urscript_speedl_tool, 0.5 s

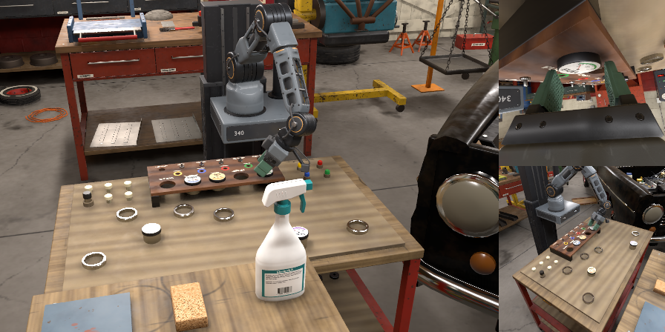R 39 757 1498, -60 79 11, -18 0 -98, 59. Base. Camera 845, 0 45 89, 100 0 0

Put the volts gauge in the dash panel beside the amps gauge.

speedl(in_tool([-0.007, 0.053, -0.047, -0.12, 0.01, -0.15]), a=5)
rq_move(71)
set_base([0.000, 0.000, 0.000])
